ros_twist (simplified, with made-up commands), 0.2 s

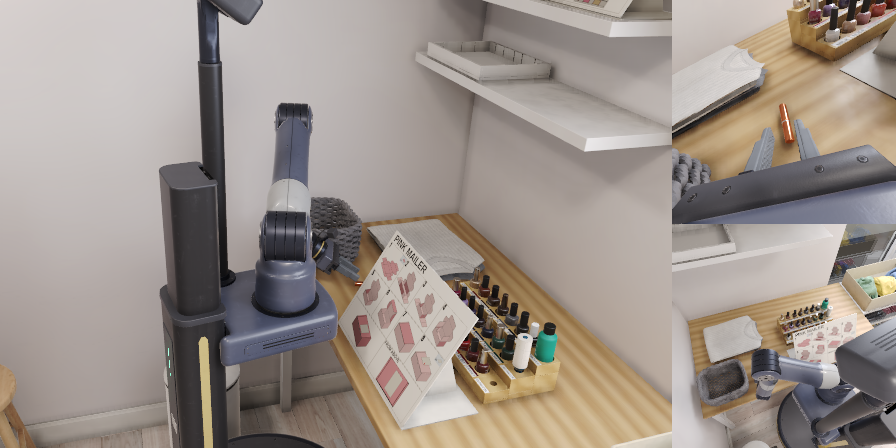R 375 222 42, 74 -39 -55, -47 -88 0, 31. Base. Camera -482 -1271 1034, 42 80 -44, 89 -45 4

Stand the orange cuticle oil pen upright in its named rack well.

twist: {linear: {x: 0.012, y: -0.004, z: -0.026}, angular: {x: -0.01, y: 0.06, z: 0.00}}
gripper: {position: 0.038}
cmd_vel: {linear: {x: 0.000, y: 0.000}, angular: {z: 0.00}}
